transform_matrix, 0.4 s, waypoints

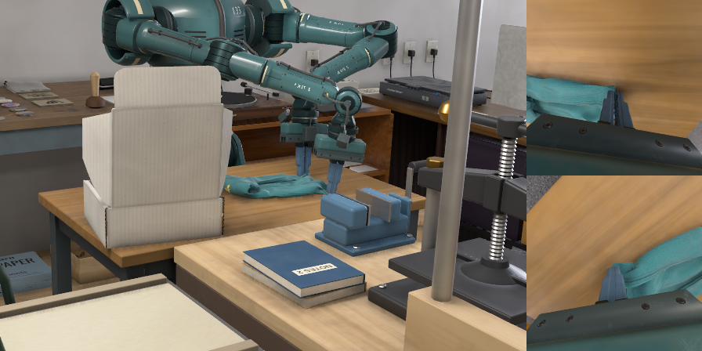R 525 83 14, -6 -11 -99, -42 -90 12, 0. L 389 99 17, 17 -11 -98, 23 97 -6, 4. Base. Camera 1969 -1110 561, -79 55 -27, 56 83 4
right matrix: 0.905 -0.423 -0.057 0.525 -0.426 -0.898 -0.110 0.083 -0.004 0.124 -0.992 0.014; gripper: 0.000
left matrix: -0.957 0.234 0.172 0.389 0.218 0.970 -0.107 0.099 -0.192 -0.065 -0.979 0.017; gripper: 0.004
base: 0.000 0.000 0.000

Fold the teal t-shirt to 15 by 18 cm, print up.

right matrix: 0.965 -0.259 -0.039 0.509 -0.261 -0.958 -0.121 0.090 -0.006 0.127 -0.992 0.012; gripper: 0.002
left matrix: -0.963 0.224 0.148 0.379 0.212 0.973 -0.092 0.102 -0.164 -0.058 -0.985 0.018
